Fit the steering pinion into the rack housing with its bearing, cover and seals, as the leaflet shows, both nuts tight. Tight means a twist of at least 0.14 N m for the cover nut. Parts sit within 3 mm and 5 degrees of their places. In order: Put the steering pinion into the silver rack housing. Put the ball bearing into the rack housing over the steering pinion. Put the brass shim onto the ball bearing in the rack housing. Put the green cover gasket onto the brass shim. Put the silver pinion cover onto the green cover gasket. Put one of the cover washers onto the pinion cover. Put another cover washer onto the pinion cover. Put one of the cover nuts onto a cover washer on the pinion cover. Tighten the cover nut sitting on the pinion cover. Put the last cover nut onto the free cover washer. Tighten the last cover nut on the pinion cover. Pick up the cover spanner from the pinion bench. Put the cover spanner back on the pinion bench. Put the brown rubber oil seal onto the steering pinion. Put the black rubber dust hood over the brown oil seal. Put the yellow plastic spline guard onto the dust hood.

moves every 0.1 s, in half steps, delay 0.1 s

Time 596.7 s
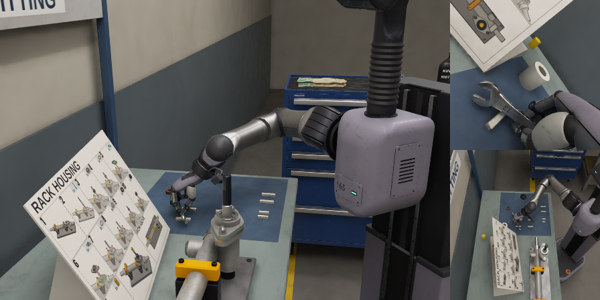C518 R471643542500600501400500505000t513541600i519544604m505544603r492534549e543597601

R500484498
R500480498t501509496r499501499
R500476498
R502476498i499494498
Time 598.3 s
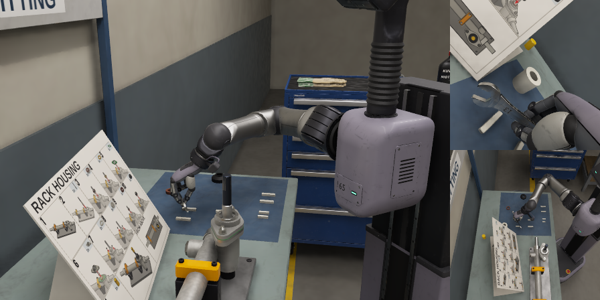C518 R471636541507600501401507509000t514542601i519543604m506543603r491536547e539595600

R507484487504518476500
R507484487504518476500
R507484487504518476500
R507484487502518476500
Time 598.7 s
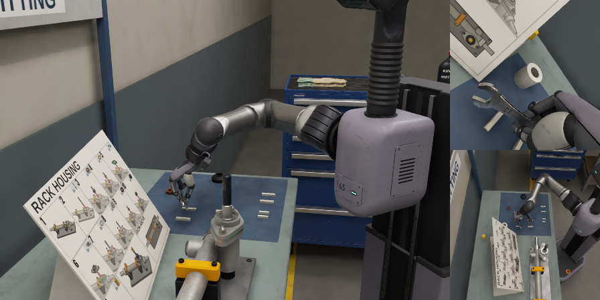C518 R473633540521598502404520520000t514542601i519543604m506543603r491536547e531589598

R507484487502518476500
R507484487502518476500
R509484485502518474500
R509482485500516474500
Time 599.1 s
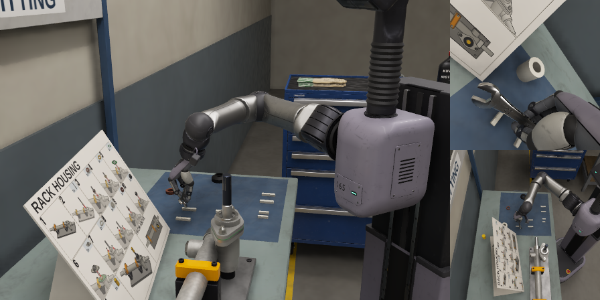C518 R475631538535594500411533531000t514542601i519543604m506543603r491536547e524582594

R510482483498514474500
R510484483498514474500
R512484481496514474500
R514484481496512474500
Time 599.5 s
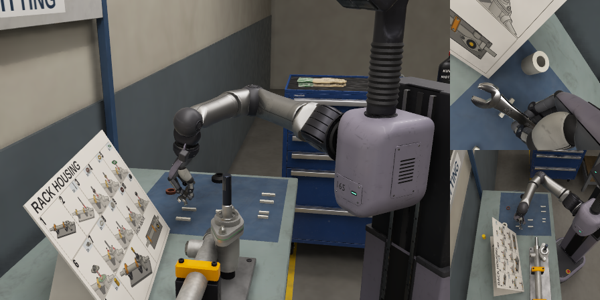C518 R477628535550586496421548539000t514542601i519543604m506543603r491536547e519577590

R509486487
R507492493499504492500
hold
hold
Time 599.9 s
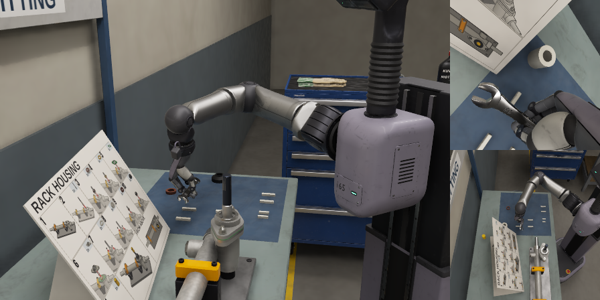C518 R479626532560580491430557543000t514542601i519543604m506543603r491536547e516575587

hold
R505492492499504490500t502514493i498492497m499493496
R509486485496508480500t503522486i497488494m498488493
R514480481494510473500t504523485i497487493
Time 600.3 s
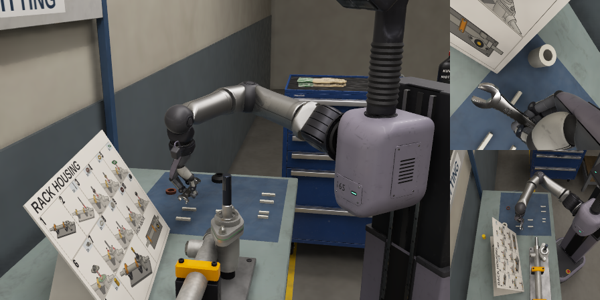C518 R479625532561579490432559543000t514542601i519542604m506544603r491536547e516574587

R516478479494512473500t504523485i497487493m498487493
R516476479494512473500
R514478481494510475500
R509484487498506482500t504523484
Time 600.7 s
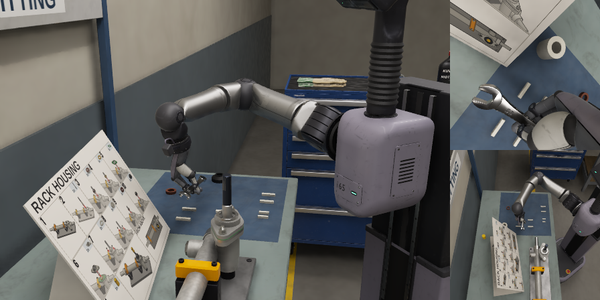C518 R482621528572567483446571545000t513543601i518541603m505542603r491536547e513572584

hold
R502496496m499487492
hold
hold
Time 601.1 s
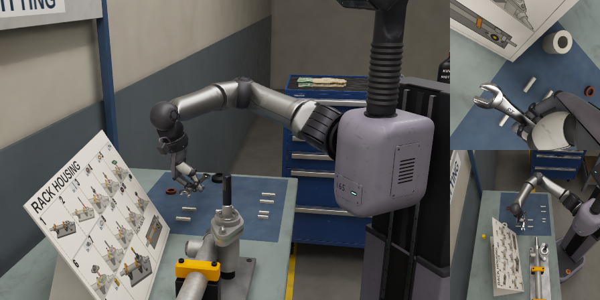C518 R483619527577560480453575546000t513543601i518541603m505542603r491536547e512571582

R507496493500502498500
R513492485498502496500
R520490478499502492500m500488493
R527486470499500490500
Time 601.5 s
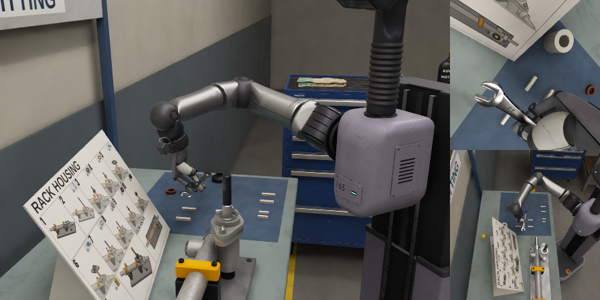C518 R484619526578559479454576546000t513544600i518541603m504542603r491536547e512570582

R533484465499500486500
R540482459499502484500
R544480456500502482500
R546478454500502482500t505522485i498487494m500489493
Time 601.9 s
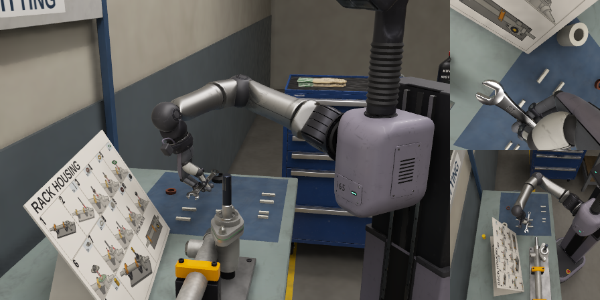C518 R490616520582553478461580546000t513544600i518541603m504541603r491536547e510568580

R548476452500502480500
R547476452500502480500
R545480450500502482500t505523485
R543484450499502484500i497487493e486494475
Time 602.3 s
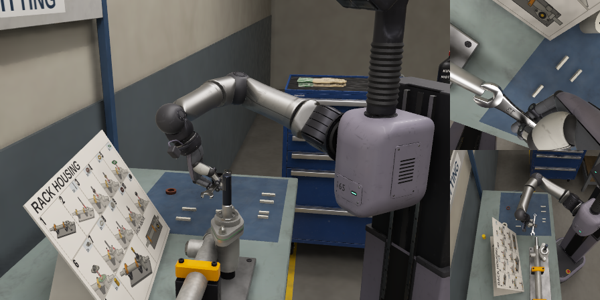C518 R498612511588543478471584546000t513544600i518541604m504541603r491536547e508565575

R543488452499502488500
R544490456m499488493
R540490459
R533494465t503517488
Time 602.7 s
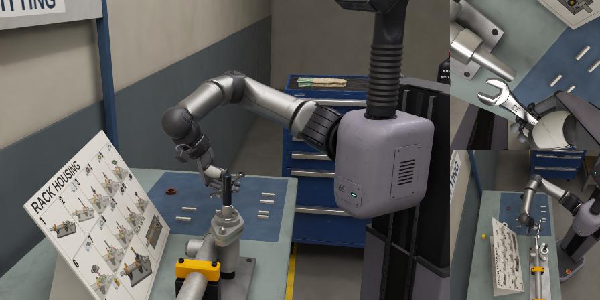C518 R506610503591535477478586546000t514549598i519538603m504536600r491536547e505564571

R525496472i496490495
R516496479
hold
R507498495
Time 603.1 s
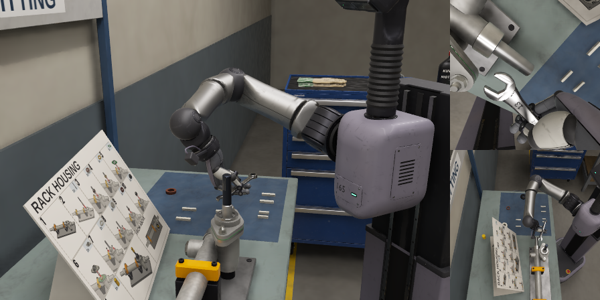C518 R511609497591535476479586546000t514549598i520538603m505536600r491536547e504562568

hold
hold
hold
R502500498502498500500
R502502496502496502500
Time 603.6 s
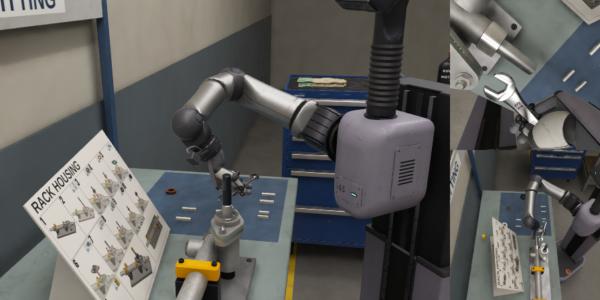C518 R511609497591535476479586546000t514549598i520538603m505536600r491536547e504562568

R505504494504492504500
R507504495503490506500
R509504495503488506500
R509504495503486506500i496489494
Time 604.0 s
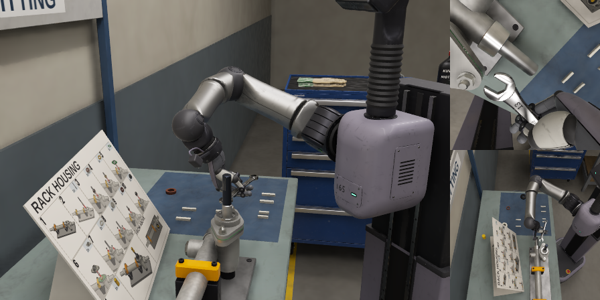C518 R512610497591537481475585546000t514549598i520538603m505536600r491536547e504561566

R507504495505488507500e491498485
R505504494505488507500t503517489
R505502494504490504500
R504502496t503517488
